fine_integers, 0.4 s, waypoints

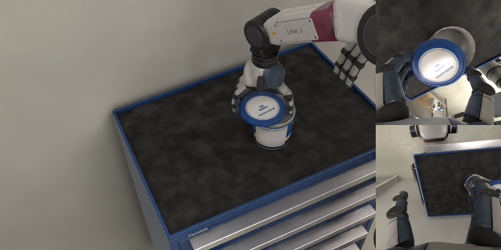R 460 26 245, 0 0 -100, 0 100 0, 126, tips 0 -75 145, 23 74 147, 0 74 147, -23 74 147. L 549 254 139, 0 0 -100, -64 -77 0, 114, tips 0 67 145, 23 -61 147, 0 -65 147, -23 -61 147. Camera -146 671 982, 64 -20 -75, -39 -92 -9
45955,2643,24509,-10,31414,-4,12610,0,-7530,14509,2303,7362,14675,0,7362,14675,-2303,7362,14675,54883,25387,13935,-29506,10717,-44,11352,0,6664,14525,2303,-6113,14699,0,-6457,14684,-2303,-6082,14736

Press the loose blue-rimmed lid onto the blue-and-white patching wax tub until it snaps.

45950,2616,24506,-10,31413,2,12610,0,-7528,14510,2303,7360,14675,0,7360,14675,-2303,7360,14675,54995,22099,13135,-29498,10851,-8,9936,0,6084,14664,2303,-5750,14764,0,-5918,14792,-2303,-5913,14770
